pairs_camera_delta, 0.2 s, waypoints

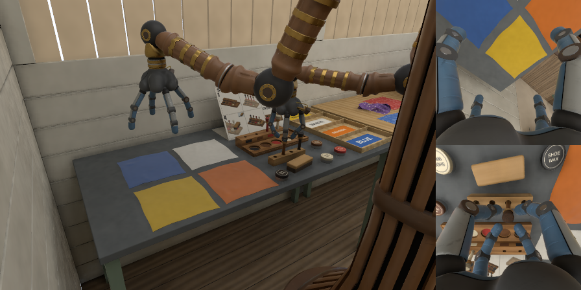R 305 -46 1284, 1 90 43, -97 -10 24, 44, tips 0 -32 178, 31 0 179, 0 32 179, -31 -1 179. L -196 -92 1010, 1 91 42, 86 -23 46, 195, tips 0 110 179, 110 0 179, 0 -110 179, -110 0 179. Base. Camera 640, -1 -91 -42

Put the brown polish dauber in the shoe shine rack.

R: position x=+0 y=+14 z=+7 rotation rx=-0.1 ry=-0.1 rz=+0.1 grip=+1 thumb thumb_x=+0 thumb_y=+0 thumb_z=+0 index index_x=+0 index_y=+0 index_z=+0 middle middle_x=+0 middle_y=+0 middle_z=+0 ring ring_x=+0 ring_y=+0 ring_z=+0 | L: position x=+0 y=+0 z=+0 | base forward=+0 left=+0 turn_left=+0.0
